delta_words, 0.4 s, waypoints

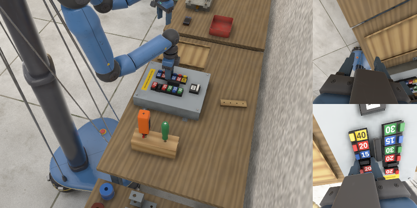R 63 1016 1016, 0 100 0, -31 0 -95, 34. L 42 935 1357, 0 100 0, 63 0 -78, 60. Base. Camera 1102, 0 78 63, 100 0 0

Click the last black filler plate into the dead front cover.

R up 8 tipaway 0 close 21 L right 1 away 1 tipaway 0 B500500500
